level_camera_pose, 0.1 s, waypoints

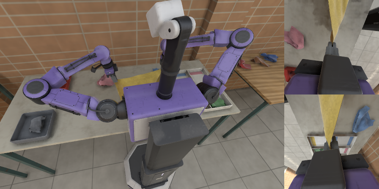R 187 581 710, 14 99 9, -42 -3 91, 6. L -160 599 633, 20 98 4, 19 0 -98, 2. Base. Camera 1667, 2 76 65, 100 -3 0
R547645428514599509458497591006 L460650408520598504519500402002 B500500500

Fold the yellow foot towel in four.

R547651424508600504467499595004 L460650404510599502519500402000
